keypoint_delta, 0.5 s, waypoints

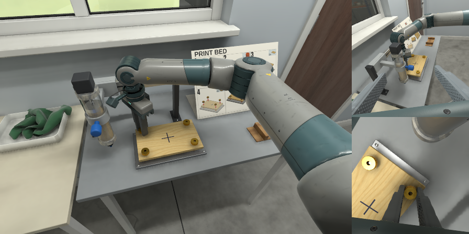R -132 515 459, 0 100 0, -69 0 73, 27. L -383 180 181, 71 44 55, 62 0 -79, 110. Base. Head -14 44. Camera 571, 0 70 72, 100 0 0

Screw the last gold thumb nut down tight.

R501500501508500489488500510 L500500500 B500500500
